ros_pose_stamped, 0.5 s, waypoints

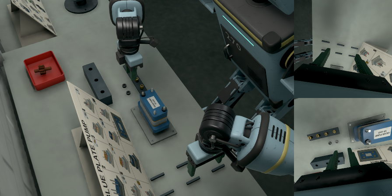R 503 -115 158, 0 0 -100, -1 100 0, 30. L 473 324 198, 0 0 -100, 100 1 0, 78. Base. Camera 775 598 992, -26 -55 -79, -90 44 -1
right_pose: {position: {x: 0.5032, y: -0.1152, z: 0.1579}, orientation: {x: -0.004, y: 1.000, z: -0.001, w: 0.002}}
right_gripper: {position: 0.0298}
left_pose: {position: {x: 0.4731, y: 0.3237, z: 0.1985}, orientation: {x: -0.703, y: -0.711, z: 0.000, w: 0.001}}
left_gripper: {position: 0.0780}
base: {forward: 0.0000, left: 0.0000, turn_left: 0.000}

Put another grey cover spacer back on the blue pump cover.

right_pose: {position: {x: 0.5106, y: -0.1935, z: 0.0533}, orientation: {x: -0.004, y: 1.000, z: -0.002, w: 0.001}}
right_gripper: {position: 0.0299}
left_pose: {position: {x: 0.4730, y: 0.3239, z: 0.1978}, orientation: {x: -0.703, y: -0.711, z: 0.000, w: 0.002}}
